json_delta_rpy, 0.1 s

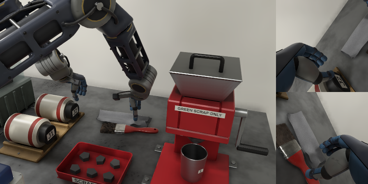R 743 -339 83, 1 1 -100, 90 43 1, 57, tips 12 4 105, 18 75 105, 3 73 105, -11 74 103. L 721 -127 132, 10 2 -99, -99 7 -10, 26, tips 13 -20 104, 18 -58 105, 3 -58 105, -10 -59 102. Camera -31 -596 580, 85 27 -45, 30 -95 1

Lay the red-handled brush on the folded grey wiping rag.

{"right": {"position": {"x": -2.2, "y": 6.6, "z": -1.6}, "rotation": {"roll": 0.3, "pitch": -0.2, "yaw": -1.4}, "grip": 0.77}, "left": {"position": {"x": -5.0, "y": 11.2, "z": 12.6}, "rotation": {"roll": -0.3, "pitch": 0.6, "yaw": 1.8}, "grip": 0.33}}
